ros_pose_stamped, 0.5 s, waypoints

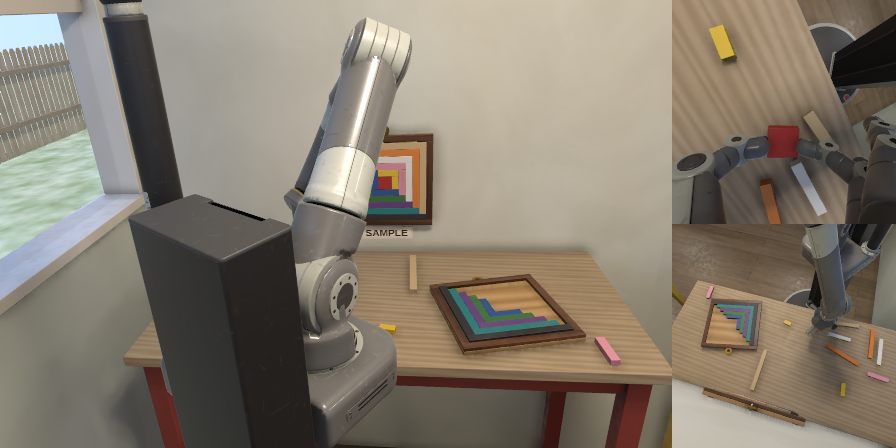R 317 250 902, -7 -14 -99, -100 -5 8, 32, tips 0 -30 158, 30 108 169, 0 25 160, -30 107 170. Base. Camera -383 -481 1573, 66 63 -40, 67 -74 -6
pose: {position: {x: 0.3171, y: 0.2499, z: 0.9018}, orientation: {x: 0.725, y: -0.684, z: 0.022, w: 0.078}}
gripper: {position: 0.0315}
thumb: {thumb_x: 0.0000, thumb_y: -0.0296, thumb_z: 0.1576}
index: {index_x: 0.0303, index_y: 0.1078, index_z: 0.1694}
middle: {middle_x: 0.0000, middle_y: 0.0252, middle_z: 0.1601}
ring: {ring_x: -0.0303, ring_y: 0.1074, ring_z: 0.1695}
base: {forward: 0.0000, left: 0.0000, turn_left: 0.000}

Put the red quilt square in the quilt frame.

pose: {position: {x: 0.3980, y: 0.1762, z: 0.9125}, orientation: {x: 0.493, y: -0.866, z: -0.002, w: 0.080}}
gripper: {position: 0.0167}
thumb: {thumb_x: 0.0000, thumb_y: -0.0272, thumb_z: 0.1568}
index: {index_x: 0.0303, index_y: 0.1062, index_z: 0.1704}
middle: {middle_x: 0.0000, middle_y: 0.0216, middle_z: 0.1579}
ring: {ring_x: -0.0303, ring_y: 0.1054, ring_z: 0.1703}
base: {forward: 0.0003, left: 0.0000, turn_left: 0.000}
